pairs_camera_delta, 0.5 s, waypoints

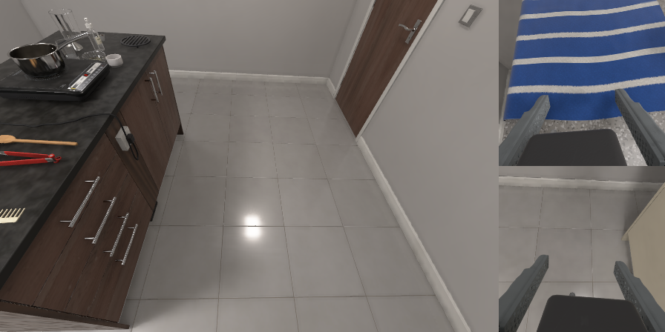R 245 799 73, 60 55 59, -5 76 -65, 80. L 607 1114 -245, -1 99 16, -100 0 -7, 80. Base. Camera 1453, 6 -65 -76

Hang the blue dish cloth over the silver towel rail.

R: position x=+0 y=+0 z=+0 | L: position x=-2 y=+25 z=+12 rotation rx=+6.7 ry=+0.6 rz=+1.1
